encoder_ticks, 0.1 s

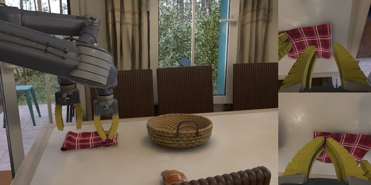R joints 73 1 -104 87 -134 90 151, 494 114 800, 0 0 -100, -100 -3 0, 2. L joints 88 31 -128 135 -142 77 3, 345 148 841, 0 0 -100, -100 -4 0, 51. Camera 503 -939 1225, 11 97 -22, 99 -12 -2
2875,2061,865,3033,527,3071,3771,2,3048,2397,594,3584,427,2919,2079,51

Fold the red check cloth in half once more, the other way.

2886,2063,870,3047,532,3082,3774,4,3048,2397,594,3584,427,2919,2079,50
